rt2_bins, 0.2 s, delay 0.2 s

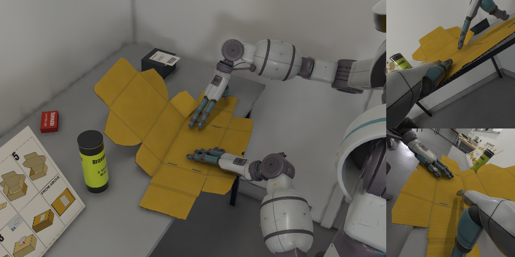R 654 -325 815, -2 -8 -100, 21 97 -8, 119, tips -2 -32 139, 37 177 120, 6 190 126. L 514 -80 744, 36 -1 -93, -93 -3 -36, 35, tips 73 -128 92, 38 -177 119, 7 -190 126. Base. Camera 173 856 1810, 33 -68 -65, -88 -47 4

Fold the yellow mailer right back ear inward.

0 128 124 128 128 128 128 0 128 128 128 128 128 128 128 128 128 128 124 128 128 128 128 211 129 128 128 128 128 128 128 128 128 128 132 128
